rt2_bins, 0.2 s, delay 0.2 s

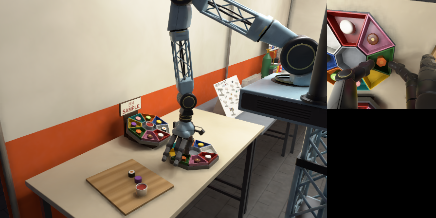R 468 130 57, 0 3 -100, -5 100 3, 36, tips 0 -31 176, 30 113 167, 0 29 178, -30 120 161. Camera -190 1100 717, 59 -73 -34, -77 -64 1

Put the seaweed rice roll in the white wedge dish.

0 128 128 135 128 128 128 192 128 127 128 128 128 128 128 129 128 128 128 128
